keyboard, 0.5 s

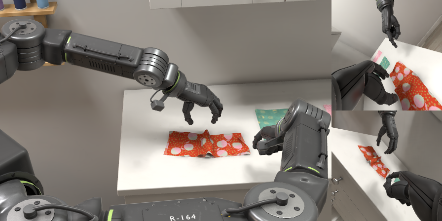R 201 691 747, 0 100 0, -22 0 98, 0, tips 27 66 79, 24 93 102, 5 34 54, -8 32 49, -18 32 45. L 61 679 887, 11 98 17, -99 11 3, 45, tips 13 -11 105, 17 -67 105, 4 -71 105, -11 -69 102, -23 -75 91. Camera 1606, -3 59 81, 100 4 0

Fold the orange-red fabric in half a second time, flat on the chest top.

L> d5 f12 w6 k2 j1 x22 thumb 0 -6 -1 index 0 6 0 middle 0 6 -1 ring 0 7 0 little 0 11 0
